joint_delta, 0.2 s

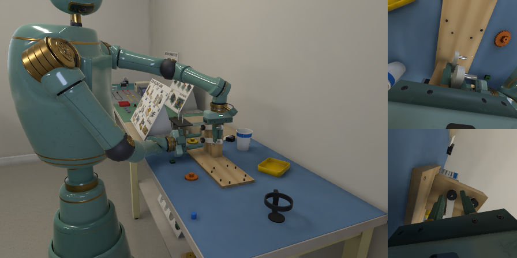R joints 35 -2 -86 68 -50 -67 0, 484 132 67, 94 35 0, -21 56 80, 37. L joints 83 5 -94 56 113 -96 10, 551 36 108, 0 0 -100, -94 -34 0, 8. Torso joints 412. Base. Camera 398 -1022 486, 5 95 -30, 100 -5 2

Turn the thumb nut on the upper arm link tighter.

R520521454548559446255500 L500499500499501499500499 B500500500
